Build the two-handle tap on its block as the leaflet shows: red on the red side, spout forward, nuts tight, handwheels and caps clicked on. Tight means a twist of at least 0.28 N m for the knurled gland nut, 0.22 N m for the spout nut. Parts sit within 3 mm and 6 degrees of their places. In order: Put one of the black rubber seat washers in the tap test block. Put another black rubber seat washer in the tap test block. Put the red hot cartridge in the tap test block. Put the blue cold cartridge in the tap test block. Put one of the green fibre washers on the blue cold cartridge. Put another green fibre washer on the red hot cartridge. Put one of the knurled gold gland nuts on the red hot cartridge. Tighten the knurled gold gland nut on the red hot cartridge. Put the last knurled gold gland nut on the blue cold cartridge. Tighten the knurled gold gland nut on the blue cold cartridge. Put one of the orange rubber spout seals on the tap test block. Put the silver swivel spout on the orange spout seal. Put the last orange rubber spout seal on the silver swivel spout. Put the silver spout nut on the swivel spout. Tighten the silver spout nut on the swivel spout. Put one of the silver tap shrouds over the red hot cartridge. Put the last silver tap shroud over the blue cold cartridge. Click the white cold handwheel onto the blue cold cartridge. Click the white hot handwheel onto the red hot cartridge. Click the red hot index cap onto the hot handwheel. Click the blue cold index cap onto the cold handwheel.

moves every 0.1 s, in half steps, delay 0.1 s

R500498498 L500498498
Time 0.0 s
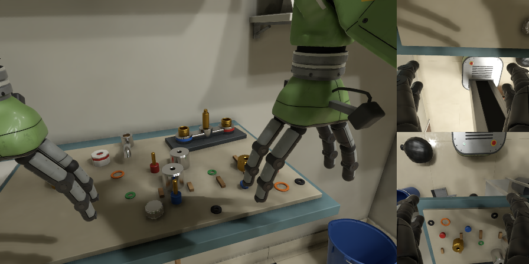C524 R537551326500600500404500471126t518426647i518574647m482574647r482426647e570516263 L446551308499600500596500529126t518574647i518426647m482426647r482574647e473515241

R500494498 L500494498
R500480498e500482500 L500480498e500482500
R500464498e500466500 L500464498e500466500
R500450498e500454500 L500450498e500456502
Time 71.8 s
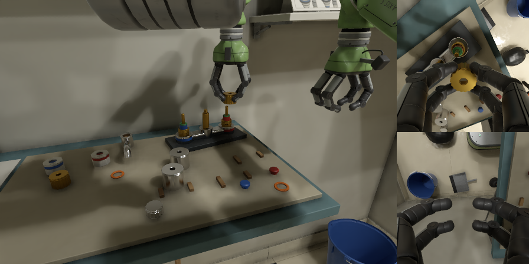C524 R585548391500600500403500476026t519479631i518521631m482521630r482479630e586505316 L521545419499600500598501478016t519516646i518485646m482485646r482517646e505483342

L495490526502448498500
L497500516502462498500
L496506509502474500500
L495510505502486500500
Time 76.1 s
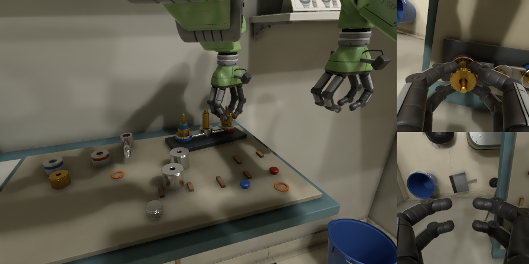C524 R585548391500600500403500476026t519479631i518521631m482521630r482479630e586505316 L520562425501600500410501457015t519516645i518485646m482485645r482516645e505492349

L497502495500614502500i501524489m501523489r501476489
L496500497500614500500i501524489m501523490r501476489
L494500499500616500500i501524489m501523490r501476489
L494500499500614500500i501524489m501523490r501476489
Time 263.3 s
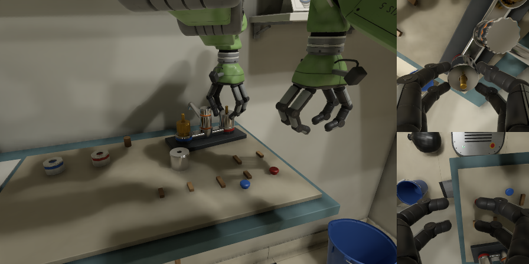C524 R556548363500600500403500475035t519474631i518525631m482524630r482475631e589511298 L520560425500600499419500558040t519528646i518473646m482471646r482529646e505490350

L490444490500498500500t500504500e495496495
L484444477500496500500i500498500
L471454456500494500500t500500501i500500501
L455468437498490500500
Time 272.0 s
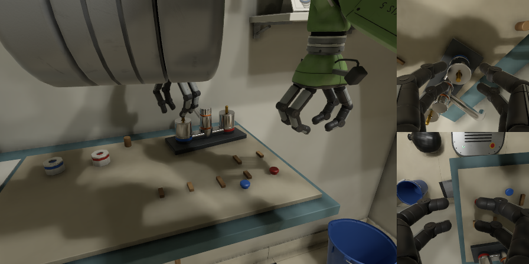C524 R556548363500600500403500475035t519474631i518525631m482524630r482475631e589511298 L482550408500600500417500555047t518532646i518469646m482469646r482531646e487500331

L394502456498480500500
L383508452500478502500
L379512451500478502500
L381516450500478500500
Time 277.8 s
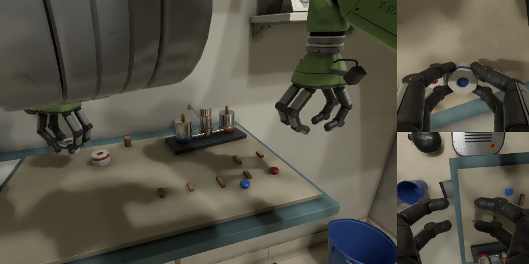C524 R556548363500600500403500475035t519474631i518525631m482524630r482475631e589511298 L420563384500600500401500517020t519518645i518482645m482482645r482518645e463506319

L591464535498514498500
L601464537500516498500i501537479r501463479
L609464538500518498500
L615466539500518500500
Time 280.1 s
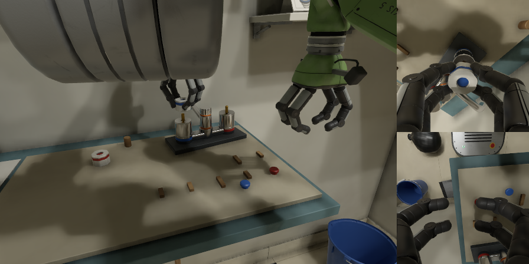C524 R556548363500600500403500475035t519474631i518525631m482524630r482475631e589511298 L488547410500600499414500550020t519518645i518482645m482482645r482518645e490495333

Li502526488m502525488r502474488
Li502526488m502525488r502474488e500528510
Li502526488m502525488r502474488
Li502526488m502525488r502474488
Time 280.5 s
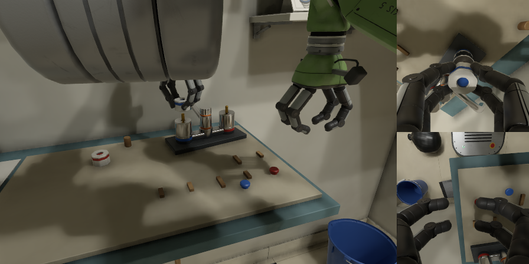C524 R556548363500600500403500475035t519474631i518525631m482524630r482475631e589511298 L487547410500600499414500550020t519518645i518482645m482482645r482518645e490496333

L500500498i502526488m502525488r502474488
L500506500i502526488m502525488r502474488
L500514500i502526488m502525488r502474488
L498520500i502526488m502525488r502474488
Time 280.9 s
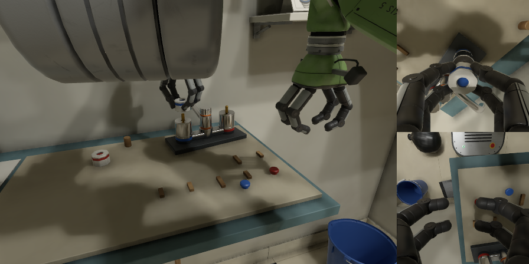C524 R556548363500600500403500475035t519474631i518525631m482524630r482475631e589511298 L487548410500600499414500550020t519518645i518482645m482482645r482518645e490497333

L500524500i502526488m502525488r502474488
L500522500i502526488m502525488r502474488
L500520498i502526488m502525488r502474488
L499514496i502526488m502525488r502474488
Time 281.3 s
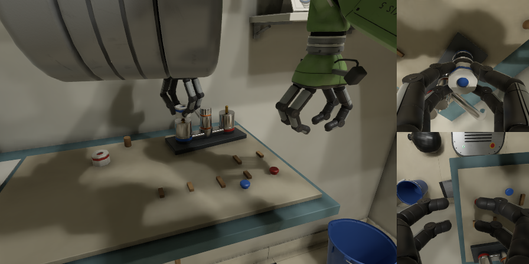C524 R556548363500600500403500475035t519474631i518525631m482524630r482475631e589511298 L487553411500600499414501550020t519517645i518482645m482482645r482518645e490499334

L499514496i503526488m502525488r502474488
L498512498i503526488m503525488r503474488
L499516496t498481491i502530485m502529485r502471485
L498520498t498478489i502533482m502533482r502467482
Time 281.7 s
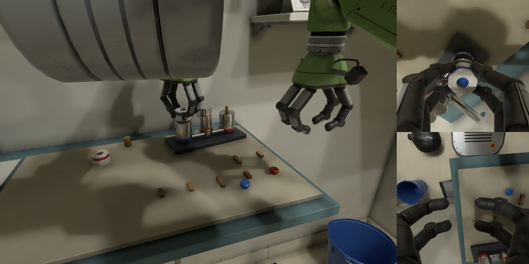C524 R556548363500600500403500475035t519474631i518525631m482524630r482475631e589511298 L487555410500600500414500550020t519517645i518482645m482482645r482518645e489500333

L498520498t498476487i502536479m502536479r502464479
Lt499476487i500537479e501528504
hold
hold
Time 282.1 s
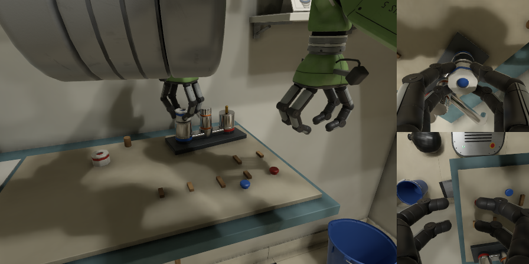C524 R556548363500600500403500475035t519474631i518525631m482524630r482475631e589511298 L487555410500600500414500550019t519517644i518482644m482482644r482518644e489500333

L498512498
L498506498
L498500498
L498496498
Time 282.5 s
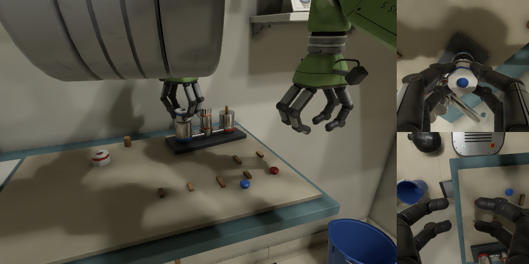C524 R556548363500600500403500475035t519474631i518525631m482524630r482475631e589511298 L487555410501600500414501550019t519517644i518482644m482482644r482517644e489501333

L498494498
L498492498
hold
hold
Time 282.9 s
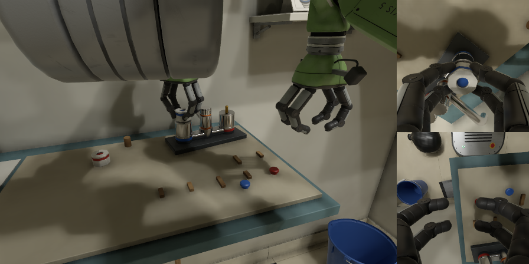C524 R556548363500600500403500476035t519474631i518525631m482524630r482475631e589511298 L487555410501600499414501550019t519517644i518482645m482482645r482517644e489500333

L498500498t499487495i500520492m500520492r500480492
L499506496t500501500i500501500m500501500r500499500
Li500499500m500499500r500501500
Lt500501500i500499500m500499500r500501500
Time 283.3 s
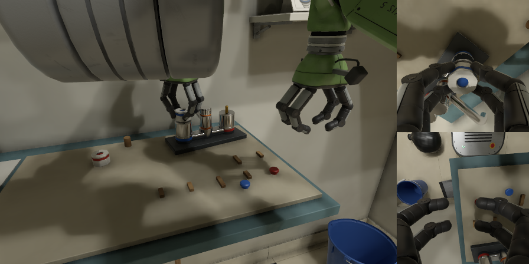C524 R556548363500600500403500475035t519474631i518525631m482524630r482475631e589511298 L487555410500600500414500550022t520519645i518481645m482481645r482519645e489501333

L496500497t500501500i500499500m500498500r500501500
L497490495t500502500i500499500m500498500r500502500
L499474496t499511501i500491501m500490501r500510501
L499458496t499513501i500489500m500488501r500512501
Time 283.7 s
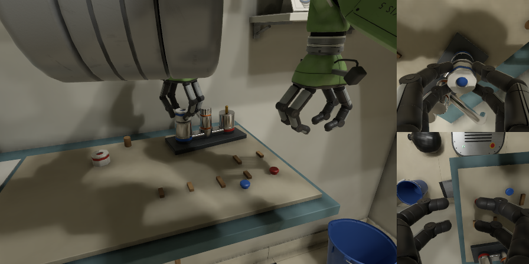C524 R556548363500600500403500475035t519474631i518525631m482524630r482475631e589511298 L487554410500600499414500550028t520521645i518477646m482478645r482522645e489500333

L495454493t499509501i500489500m500489501
L488464490498498500500i500496501m500496501r500504501
L468478484498494500500t500500501
L449492476500488500500t500500501
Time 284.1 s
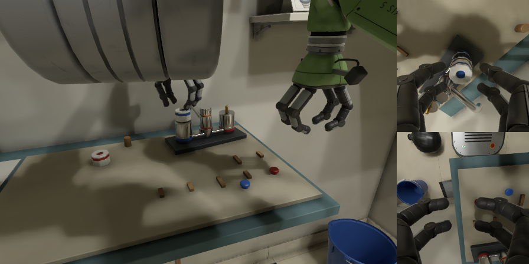C524 R556548363500600500403500475035t519474631i518525631m482524630r482475631e589511298 L485545409500600499413500549049t519532646i518467646m482467647r482532646e489496333

L427506466500484500500i500501500m500501500
L412516459500480500500
L401524453500478500500
L397530453500476500500
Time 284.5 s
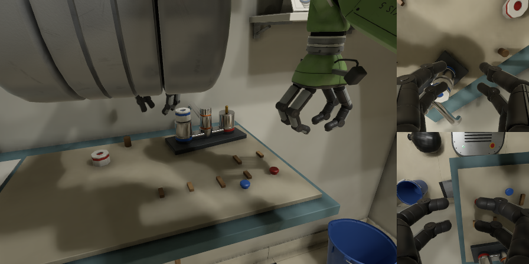C524 R556548363500600500403500475035t519474631i518525631m482524630r482475631e589511298 L469548402500600500407501538048t519532647i518468647m482468647r482532647e483498328

L399532455498476502500
L402534458498476502500
L414532462500480502500
L427530468500482502500
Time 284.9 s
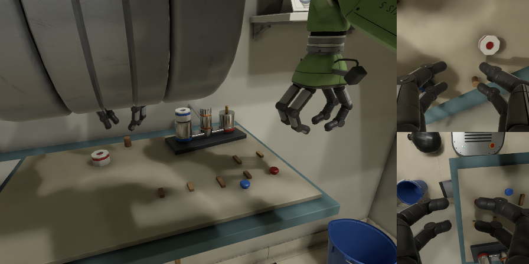C524 R556548363500600500403500475035t519474631i518525631m482524630r482475631e589511298 L447555392501600499402501521048t519532647i518468647m482468647r482532647e475503322

L440530473500484502500
L451530477502488500500
L469532482502492500500
L482528489500496502500
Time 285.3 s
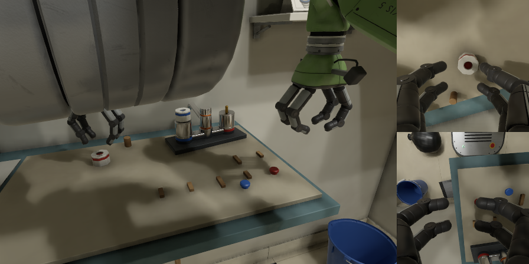C524 R556548363500600500403500475035t519474631i518525631m482524630r482475631e589511298 L435562387501600499401501511048t519532647i518468647m482468647r482532647e471506319

L492522497500498502500
L498516500
hold
hold
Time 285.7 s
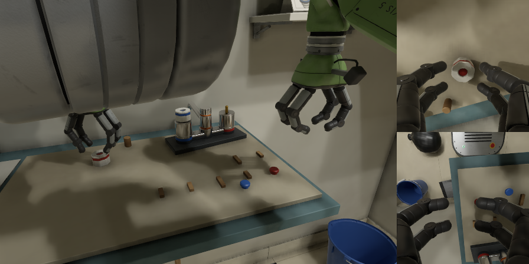C524 R556548363500600500403500475035t519474631i518525631m482524630r482475631e589511298 L433566386501600499400501510048t519532647i518468647m482468647r482532647e470508319

hold
hold
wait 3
L502504500
L504512503
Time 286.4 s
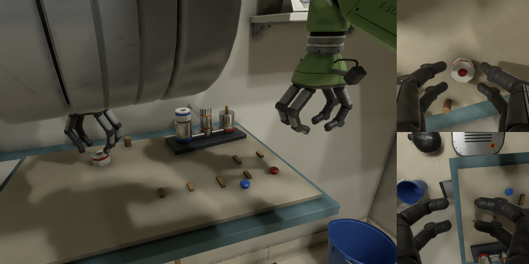C524 R556548363500600500403500475035t519474631i518525631m482524630r482475631e589511298 L433566387500600499400500510048t519532647i518468647m482468647r482532647e470508318

L504520503
L504526503
L502526498
L503522496
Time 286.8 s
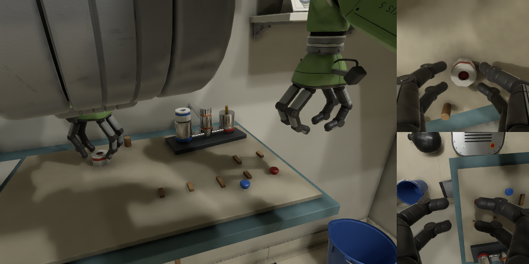C524 R556548363500600500403500475035t519474631i518525631m482524630r482475631e589511298 L434571387500600499400501510048t519532647i518468647m482468647r482532647e470509319

L502514498
L502508498
L500504500
hold
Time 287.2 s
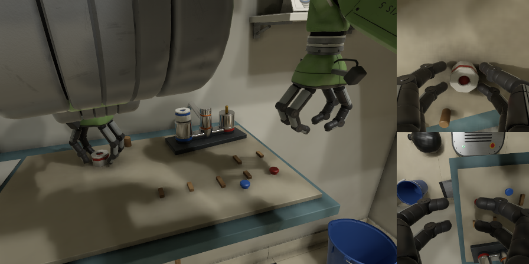C524 R556548363500600500403500475035t519474631i518525631m482524630r482475631e589511298 L434574387500600499400501510048t519532647i518468647m482468647r482532647e470510319

hold
hold
Lt500494500i500506500m500506500r500494500
Lt500489500i500511500m500511500r500489500
Lt500488500i500512500m500512500r500488500
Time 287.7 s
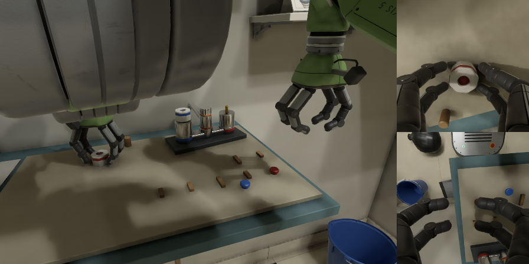C524 R556548363500600500403500475035t519474631i518525631m482524630r482475631e589511298 L434575387500600499400500510041t519528647i518471647m482471647r482529647e470511319

L500496498t500498500i500502500m500502500r500498500
Lt500491497i500513496m500513496r500487496
Lt500480491i500528487m500528487r500472487
Lt500473487i500537481m500537481r500464481
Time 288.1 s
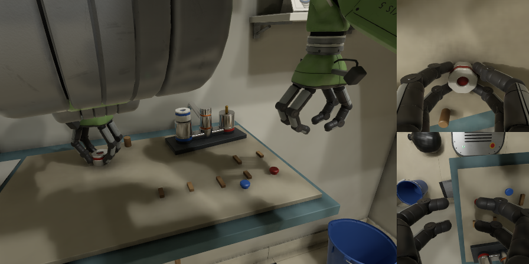C524 R556548363500600500403500475035t519474631i518525631m482524630r482475631e589511298 L433574387500600499400500510025t519520646i518479646m482479646r482520646e470510319

Lt499479491i500529487m500529487r500472487
L502494498m500526488
L500488498
L500480500t499482492
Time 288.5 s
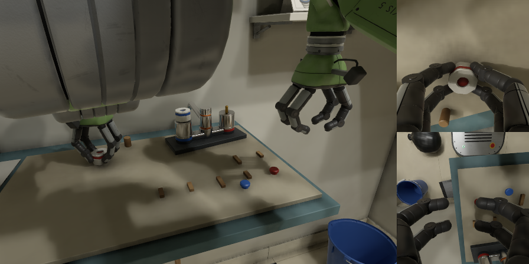C524 R556548363500600500403500475035t519474631i518525631m482524630r482475631e589511298 L434574387500600499400500510020t520517645i518481645m482482645r482518645e470510319

L502472500
L508462499
L514454503500502500500
L525448507500504500500t498481491i500529486m500528486r500470485
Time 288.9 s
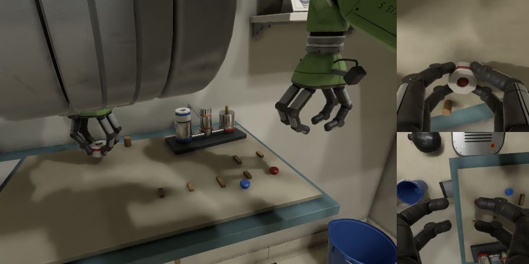C524 R556548363500600500403500475035t519474631i518525631m482524630r482475631e589511298 L434567388500600499400500510020t520517645i518481645m482482645r482518645e470508319

L536444513500506500500t498482492i500528487m500526487r500472486
L549446519500506500500t498481491i500529486m500528486r500470485
L560450525498508500500t498478489i500533483m500532483r500467482
L572454530498510500500t499475487i500536480m500535480r500463479
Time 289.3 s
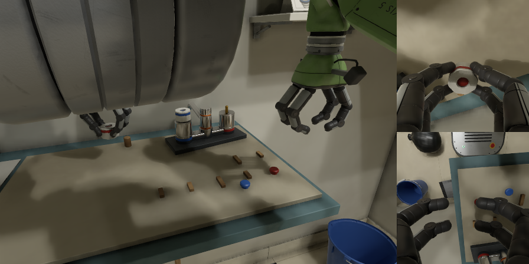C524 R556548363500600500403500475035t519474631i518525631m482524630r482475631e589511298 L443556391500600500401500514020t520517645i518481645m482482645r482518645e473504320

L581456535500512500500t499474487i501538479m501537479r501462478
L591462537500514498500t498480491i501531485m501530485r501469484
L599468537500514498500t498484493i501527488m501526488r501474488
L607476540500516498500i501528488m501526488r501473488
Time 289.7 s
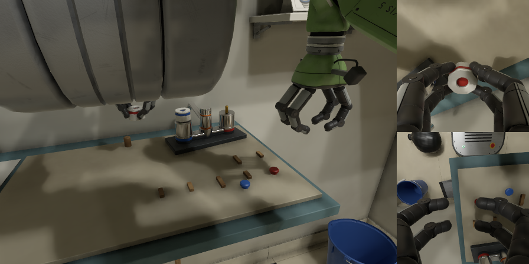C524 R556548363500600500403500475035t519474631i518525631m482524630r482475631e589511298 L460548400500600499403500523019t520517645i518481645m482482645r482518645e478499325

L611480547500516500500i501527488m501526488
L615484548500516500500t498481492i501530486m501528487r501471486
L618484546500516498500t498478490i501533483m501532484r501467483
L612484543500516498500t498476487i501537479m501535480r501464479
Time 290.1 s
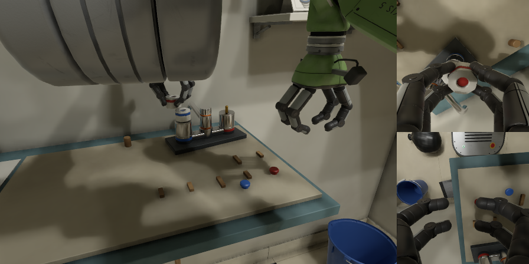C524 R556548363500600500403500475035t519474631i518525631m482524630r482475631e589511298 L484544410499600499406500535019t520517645i518481645m482482645r482518645e487493333

L606484542502516498500t498474486i501538478m501537478r501462477
L599490539502516498500i501538478m501537478r501462477
L590498533502514498500t498475487i501538478m501537478r501463478
L576502528502510498500
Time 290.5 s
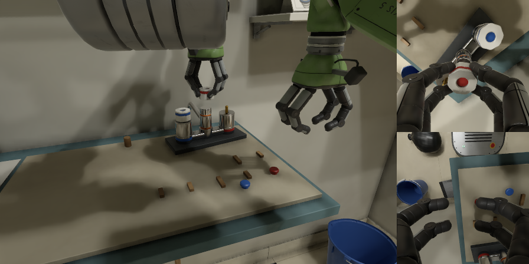C524 R556548363500600500403500475035t519474631i518525631m482524630r482475631e589511298 L507542419500600498411500545019t520516645i518482645m482482645r482517645e497487342

L562506526502508500500
L543512518502506500500
L526518511502504498500
L511520504
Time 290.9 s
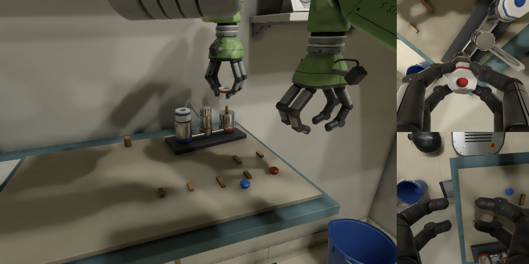C524 R556548363500600500403500475035t519474631i518525631m482524630r482475631e589511298 L519544425499600499413500550019t520516645i518482645m482482645r482517645e505482348

L500514500
L496506499t498481491i501531485m501531485r501470485
Lt498484493i501527488m501526488r501474488
Li501527487m501526487r501473487
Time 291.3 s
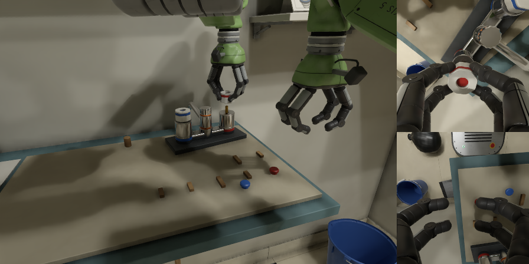C524 R556548363500600500403500475035t519474631i518525631m482524630r482475631e589511298 L520547425500600499414500551019t519516645i518481645m482482645r482518645e505483349

Li501528487m501527487r501473487
Li501528487m501527487r501473487
Li501527487m501526487r501473487
L497498495i502527487m502526487r502473487
Li502527487m502526487r502473487e499506504
L496498497i502528487m502526487r502473487
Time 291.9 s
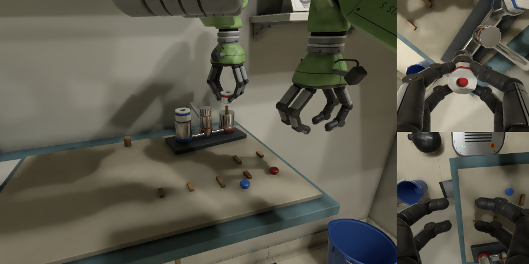C524 R556548363500600500403500475035t519474631i518525631m482524630r482475631e589511298 L520547425500600499414500550019t519517645i518481645m482482645r482518645e505484349

Li502528487m502526487r502473487
Li502528487m502526487r502473487
Li502527487m502526487r502473487
L501500496i502527487m502526487r502473487
L500506498i502528487m502526487r502473487
L500512498i502528487m502526487r502473487
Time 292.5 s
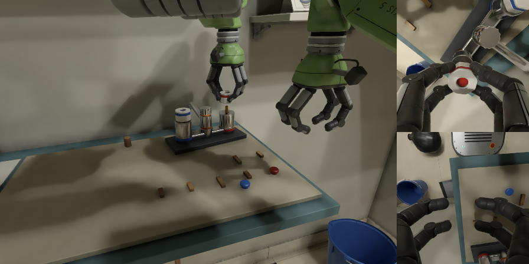C524 R556548363500600500403500475035t519474631i518525631m482524630r482475631e589511298 L520547425500600499414500550019t519517645i518481645m482482645r482518645e505484349

L498518500i502528487m502526487r502473487
L498524500i502527487m502526487r502473487
L498524498i502527487m502526487r502473487
L499522496t498482492i502530486m502529486r502471486
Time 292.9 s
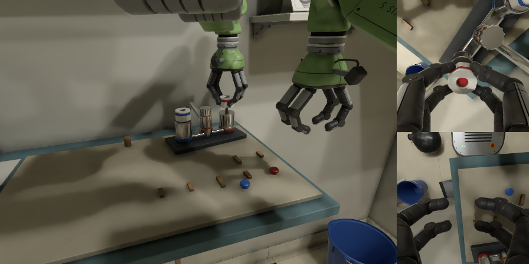C524 R556548363500600500403500475035t519474631i518525631m482524630r482475631e589511298 L520551426500600499414500551019t519517645i518481645m482482645r482517645e505485350

L498528498t498479490i502533483m502532483r502468483
L500518500t498482492i502529487m502528487r502471486
L500510500t498483493i502527488m502526488r502473488
L498516498t498480491i502531485m502530485r502470485
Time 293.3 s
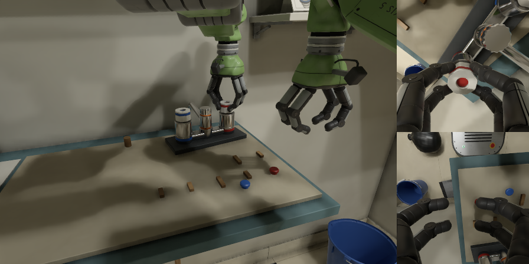C524 R556548363500600500403500475035t519474631i518525631m482524630r482475631e589511298 L520555426500600499414500550019t519517645i518482645m482482645r482517645e505487350

L498520498t498478489i502535482m502534482r502466482
Lt498475487i502538478m502537479r502463478
Lt499474486m500537478
hold
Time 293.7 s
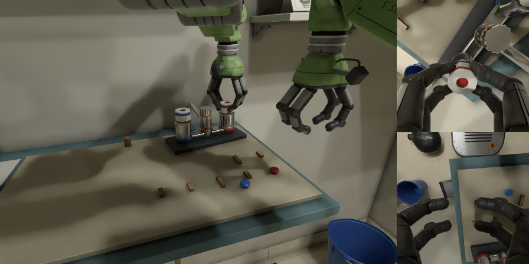C524 R556548362500600500403500475035t519474631i518525631m482524630r482475631e589511298 L520555425500600500414500550019t519516645i518482645m482482645r482517644e505487350

Lr500463479
L498518498
L500514498
L500508498
L500502500
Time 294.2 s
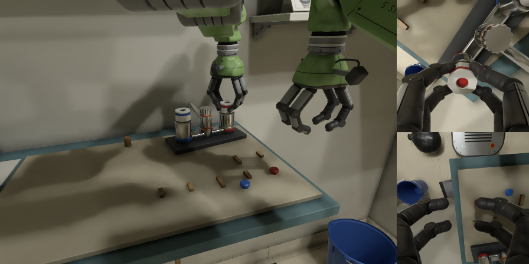C524 R556548363500600500403500475035t519474631i518525631m482524630r482475631e589511298 L520555426500600500414500551018t520516644i518482645m482482645r482517644e505487350

L500496500
L500494500
L500492500
hold
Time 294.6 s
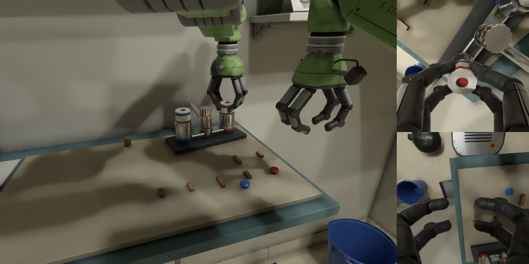C524 R556548363500600500403500475035t519474631i518525631m482524630r482475631e589511298 L520555426500600499414501550018t520516644i518481645m482482645r482517644e505487350

hold
Rt500503499i500498499m500499500r500502499 L500498500t499487495i500521492m500520492r500480492
R500500498500498500500t500506497i500493497m500494498r500507497 L500504500t501500500i500501500m500501500r500499500
R500500500t500502499i500498499m500498500r500502499 Lt500501500i500499500m500499500r500501500
R500500502500500500500t500504499i500494498m500494498r500506498 Lt500501500i500499500m500499500r500501500
